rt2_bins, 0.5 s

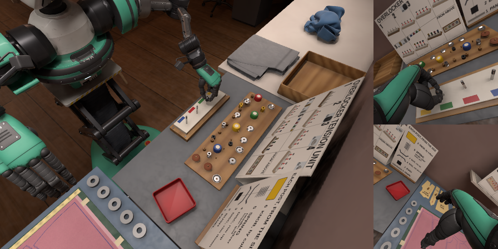R 452 -281 1122, 0 0 -100, 100 0 0, 96, tips 15 -12 123, 21 106 124, 4 106 125, -13 107 122, -28 104 102. L 460 265 878, 2 -11 -99, -99 -17 0, 4, tips 15 -32 124, 16 -59 126, 6 -44 67, -10 -41 60, -22 -41 54. Base. Camera 793 -237 1525, -39 43 -81, 76 65 -3

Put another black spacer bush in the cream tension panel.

0 128 128 128 128 128 128 0 128 128 128 128 128 128 128 128 128 128 128 128 128 128 128 128 128 118 128 128 128 255 128 128 128 128 128 128 128 128 128 128 128 128 128 128 128 128 128 128
